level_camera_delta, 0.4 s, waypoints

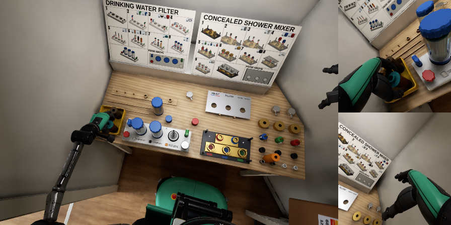R 482 558 267, 6 98 20, 25 -21 95, 96, tips 15 -12 123, 21 106 124, 4 106 125, -13 107 122, -28 104 102. L -305 929 248, 1 100 1, -19 1 -98, 52, tips 15 -12 125, 24 -80 126, 6 -79 126, -10 -42 60, -22 -40 54. Base. Camera 1023, -1 95 32, 100 1 0

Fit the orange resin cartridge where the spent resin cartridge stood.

L500497499500500500504t500501500i500497500m500497500r500501506l501501505 B500500500
